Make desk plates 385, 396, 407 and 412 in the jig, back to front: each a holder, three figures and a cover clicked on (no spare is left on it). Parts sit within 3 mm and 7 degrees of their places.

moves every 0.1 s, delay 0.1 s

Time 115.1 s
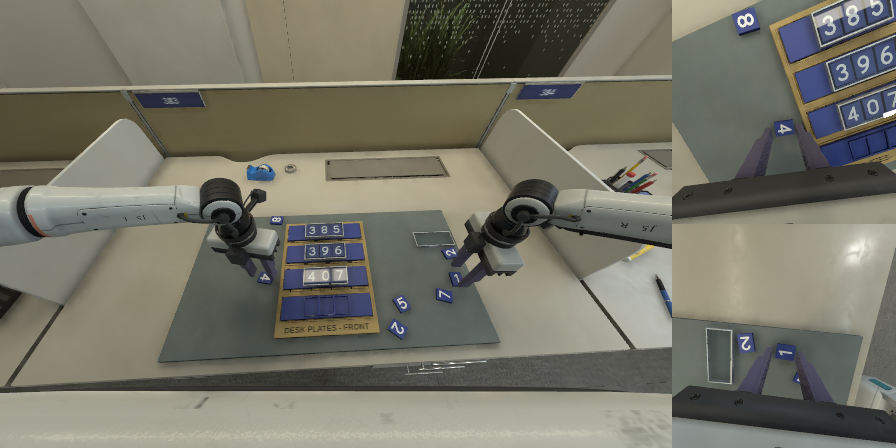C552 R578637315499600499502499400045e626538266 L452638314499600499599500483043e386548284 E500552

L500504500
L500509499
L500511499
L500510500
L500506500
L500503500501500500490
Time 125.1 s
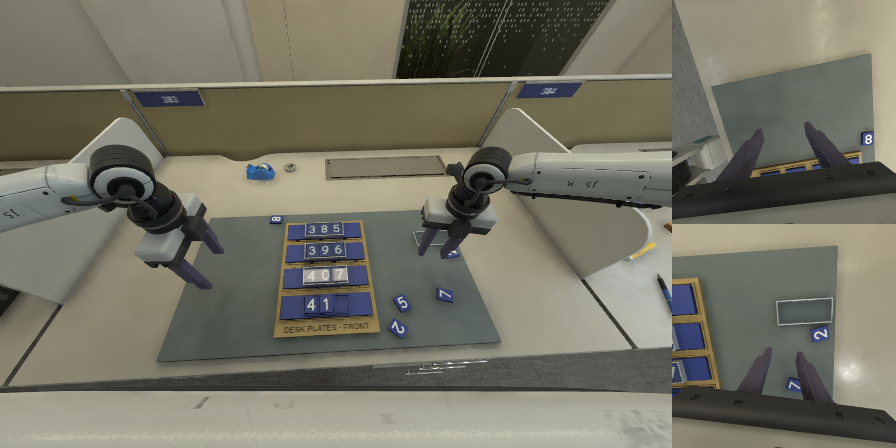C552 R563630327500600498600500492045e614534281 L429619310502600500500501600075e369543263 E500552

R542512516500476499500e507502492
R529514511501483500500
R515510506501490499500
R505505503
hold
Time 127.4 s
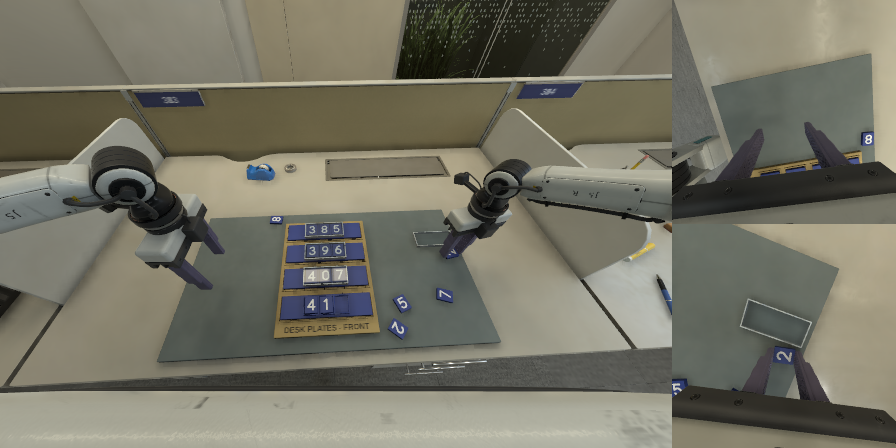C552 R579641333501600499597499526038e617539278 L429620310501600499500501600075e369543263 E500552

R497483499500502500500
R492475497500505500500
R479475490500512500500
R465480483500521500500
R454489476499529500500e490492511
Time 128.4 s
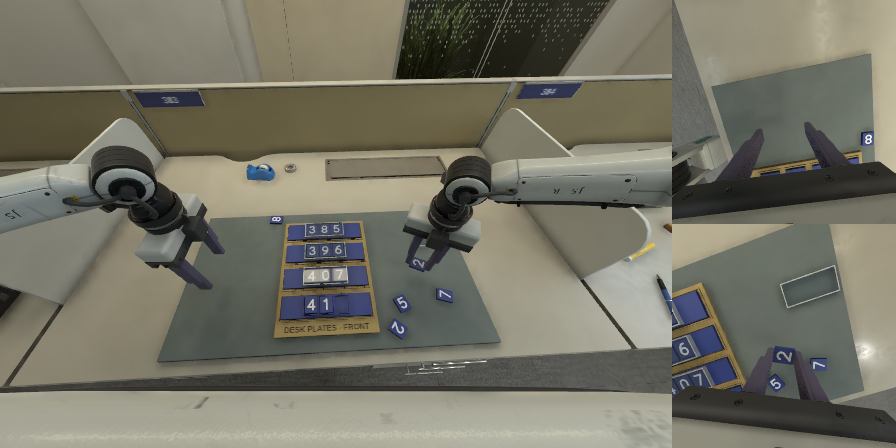C552 R546628316501600499589499454038e609533286 L429620310501600499500501600075e369543263 E500552

R443500474500537501500
R444501473500538501500e456506524
R445502473500537501500
R448503475500535501500
R458505480500529501500
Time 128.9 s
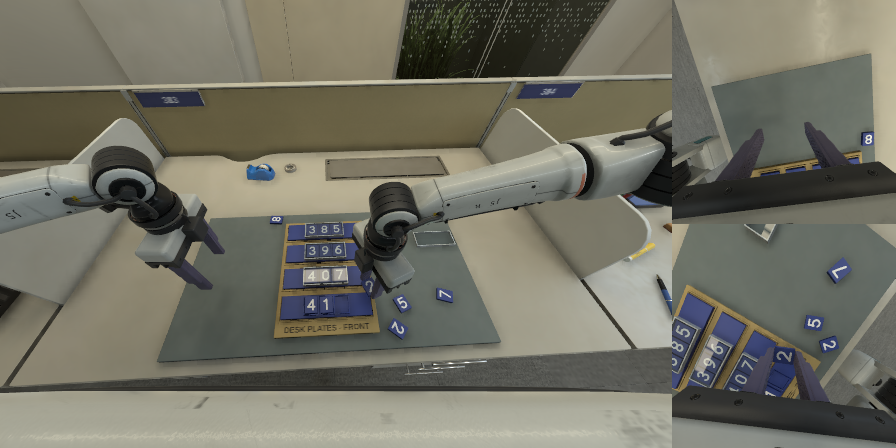C552 R515629302499600499538499407038e586536300 L429620310501600499500501600075e369543263 E500552

R470507487500520500500
R484506494500511501500
R495503499500504501500
hold
R500500501
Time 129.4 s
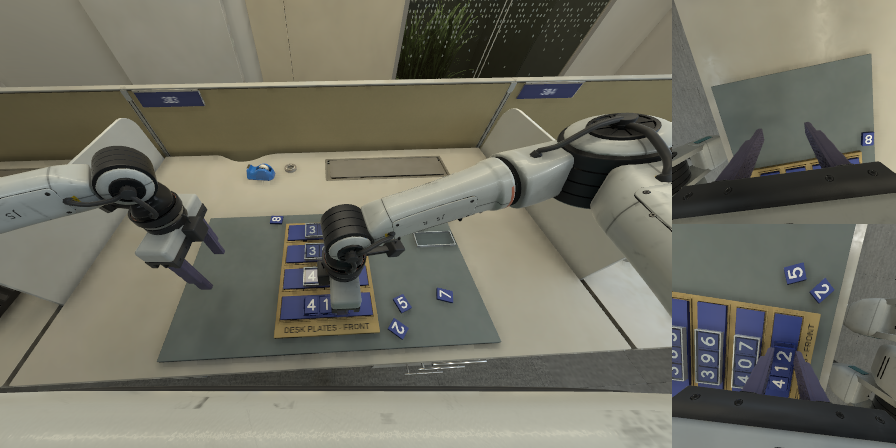C552 R501632295498600499506499400038e573541304 L429620310501600499500501600075e369543263 E500552

hold
hold
R500505500
R501509500
R500509500
R500508500
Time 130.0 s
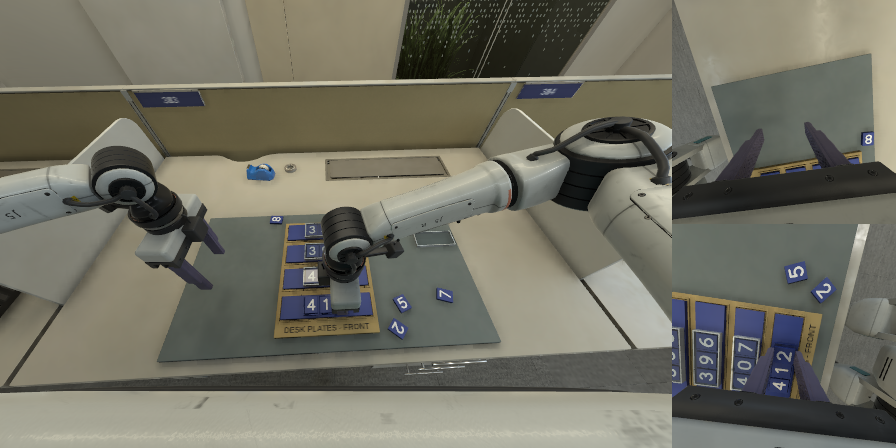C552 R501633296499600499506499400038e572542303 L429620310501600499500501600075e369543263 E500552

R500506500
R500503500500500500514
R500501500500500500512
hold
hold
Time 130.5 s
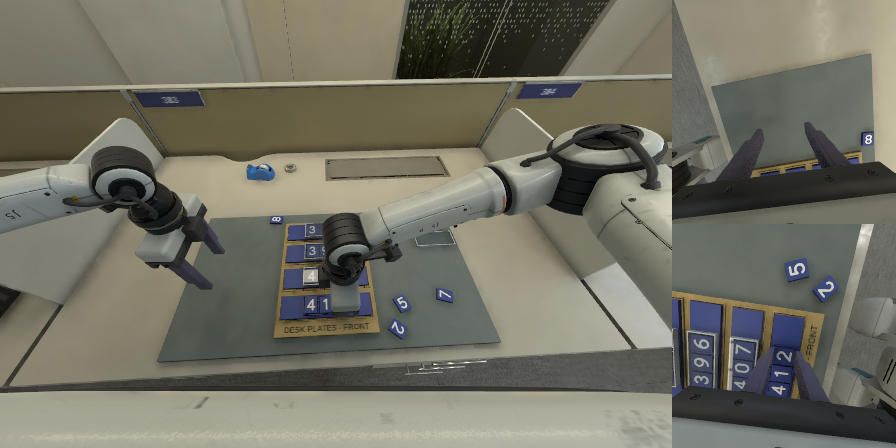C552 R501636296498600499506499400038e572544303 L429620310501600499500501600075e369543263 E500552

hold
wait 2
R501499500
R501496500
R501492501
R504488504500500500506
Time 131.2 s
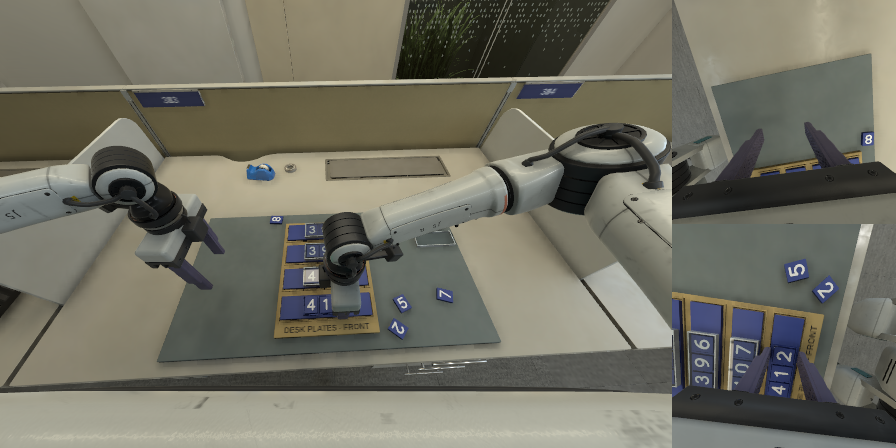C552 R501635296498600499506499400050e572544303 L429620310501600499500501600075e369543263 E500552

R517488513
R530489522
R541492530
R547496534e541490485
R549498537e537491484
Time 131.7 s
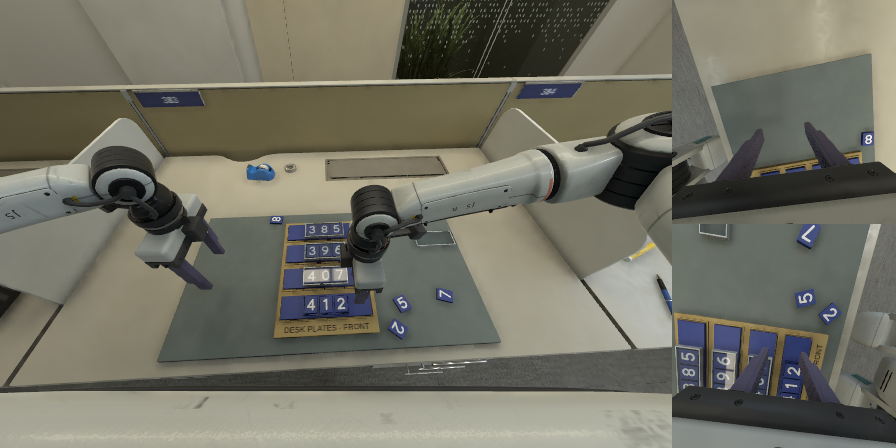C552 R513630305498600499506499400056e585539300 L429620310502600499500501600075e369543263 E500552

R549499536e532494483
R550500536
R549501536
R549502535
R550504534
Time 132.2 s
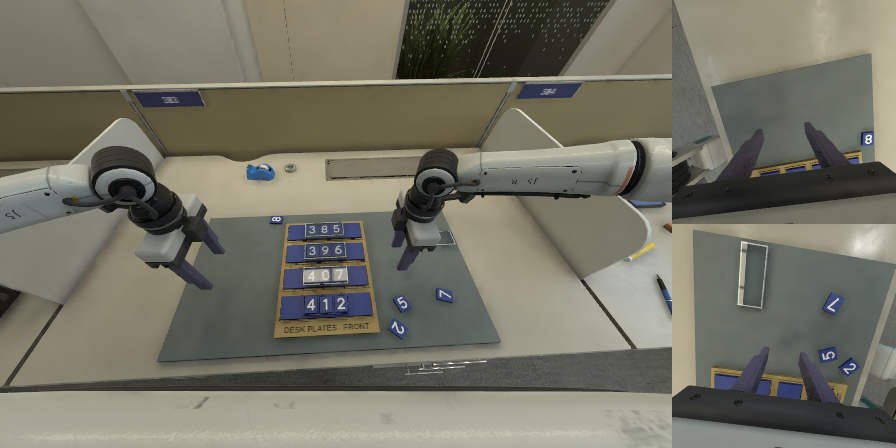C552 R541629325498600499506499400056e603536291 L429620310502600499500501600075e369543263 E500552

R549505534
R545506534
R536509527
R526512518
R514509510
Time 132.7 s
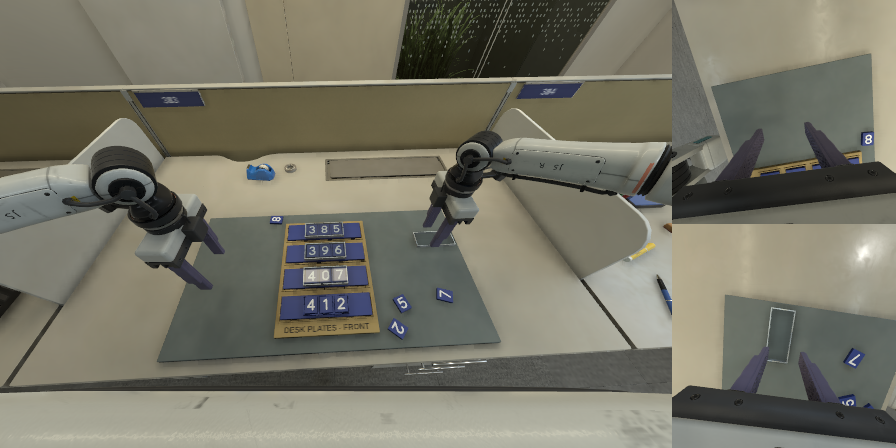C552 R564632342498600498506498400056e609539287 L429620310501600500500500600075e369543263 E500552

R505505503501500499500
R501502501
R500501500
hold
hold
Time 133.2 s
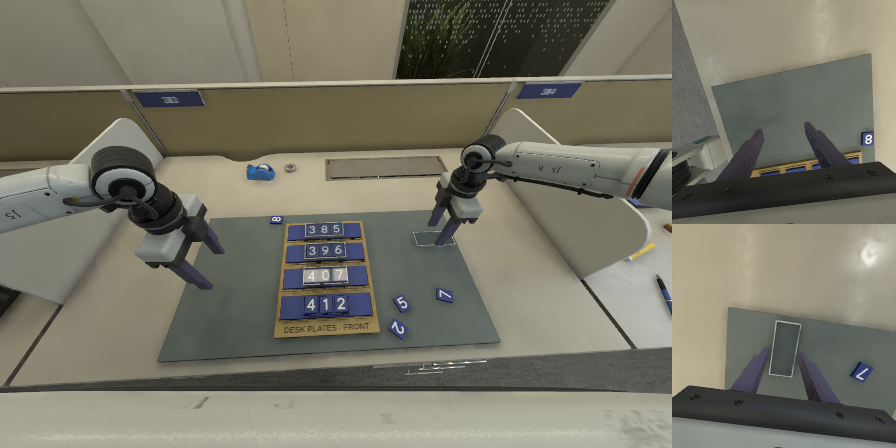C552 R570635345499600499506499400056e608541287 L429620310501600499500501600075e369543263 E500552

R501505500
R502510499
R502512499
R502510500
R501507501
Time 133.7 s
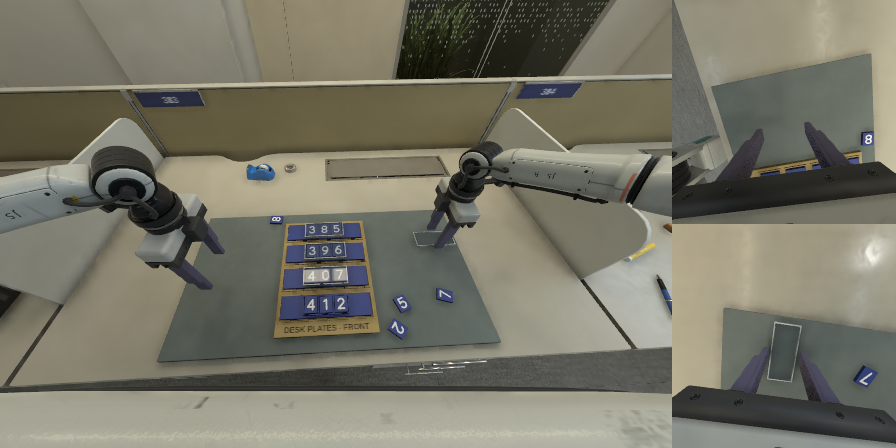C552 R570639345499600499506499400056e608542287 L429620310501600499500501600075e369543263 E500552

R500504501500500500484
hold
hold
hold
R501499500
R501497500
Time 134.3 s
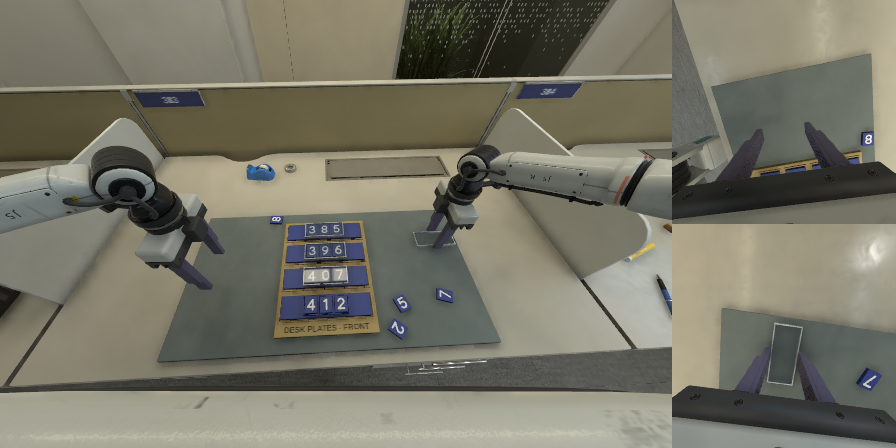C552 R570641345499600499506499400049e608544287 L429620310501600499500501600075e369543263 E500552

R501493500
R499484500e503489498
R494475499e503484498
R483475490
R472481481
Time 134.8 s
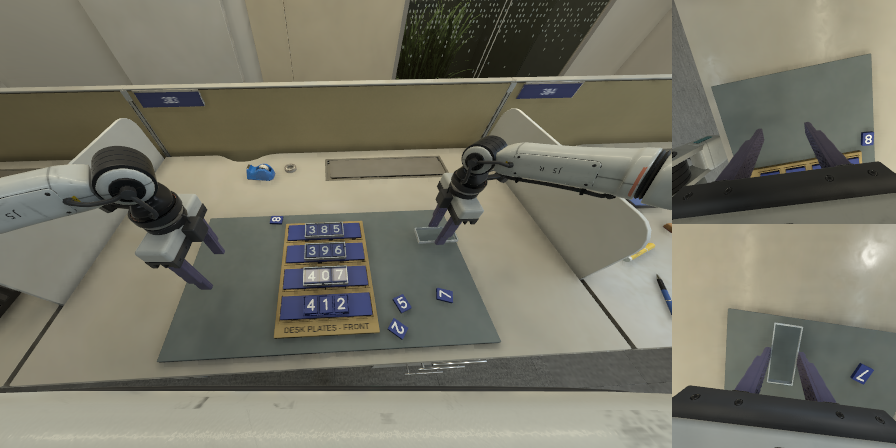C552 R570634345499600499506500400049e609540286 L429620310501600499500501600075e369543263 E500552

R462490476
R454497472
R451499469
R450499468
R450498467e479497515 Le500501500
